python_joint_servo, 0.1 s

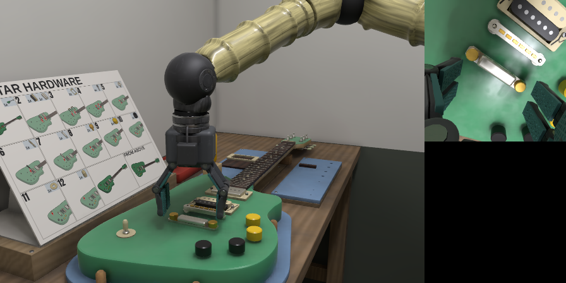R joints 113 32 61 104 -74 -70 -38, 731 -72 85, 0 0 -100, -98 -21 0, 91. Torso joints 634. Base. Camera 469 568 379, 32 -92 -24, -94 -33 0
arm.servo_j([1.966, 0.550, 1.065, 1.806, -1.299, -1.223, -0.659])
arm.gripper.move(0.091)
torso.move(0.634)
base.move(0.000, 0.000, 0.000)

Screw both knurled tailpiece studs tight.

arm.servo_j([1.960, 0.578, 1.106, 1.834, -1.313, -1.260, -1.026])
arm.gripper.move(0.076)
torso.move(0.635)
